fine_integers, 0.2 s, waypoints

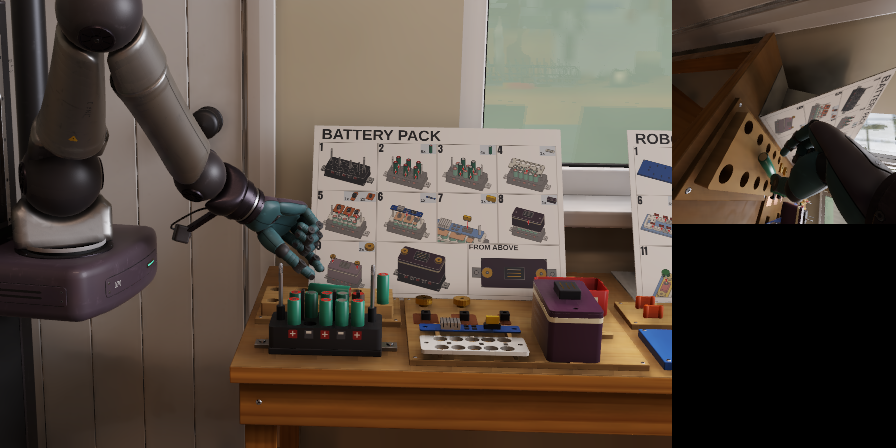R 394 157 63, 71 -6 -71, 9 100 0, 17, tips 15 24 124, 15 69 126, 6 43 75, -10 40 66, -22 39 60. Base. Camera 734 -1326 475, -20 96 -22, 98 20 1
39398,15674,6284,1003,23533,-433,1678,1485,2429,12425,1519,6901,12565,611,4314,7457,-996,4018,6645,-2162,3915,5993,0,0,0

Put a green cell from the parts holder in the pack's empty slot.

39450,15778,5046,894,23538,-398,1680,1465,2421,12440,1503,6908,12566,603,4325,7498,-979,4025,6677,-2144,3924,5993,-5,4,-2
